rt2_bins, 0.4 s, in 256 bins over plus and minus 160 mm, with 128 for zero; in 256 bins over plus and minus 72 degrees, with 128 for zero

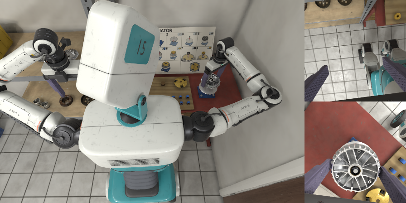R 439 -425 120, 1 1 -100, -50 87 0, 111. L 231 241 331, 0 0 -100, 0 -100 0, 128. Base. Camera -215 -67 912, 55 0 -83, -4 -100 -2

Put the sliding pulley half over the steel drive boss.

0 127 129 107 128 128 128 0 128 128 128 128 128 128 0 128 128 128
